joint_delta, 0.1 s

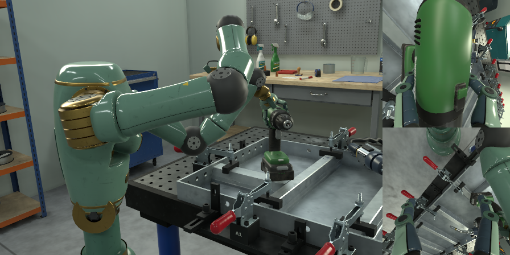R joints 101 13 -66 92 100 -115 -7, 358 18 382, 0 0 -100, 0 100 0, 83, tips 0 -50 96, 0 49 97. L joints 54 -5 6 88 -27 -100 171, 545 230 277, 54 35 -77, 82 1 58, 59, tips 0 28 97, 0 -41 99. Torso joints 430. Camera 190 -896 564, 7 96 -26, 100 -8 -5

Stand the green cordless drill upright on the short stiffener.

R500501500501500500500500 L503475558526403492495485t500467487i500564474
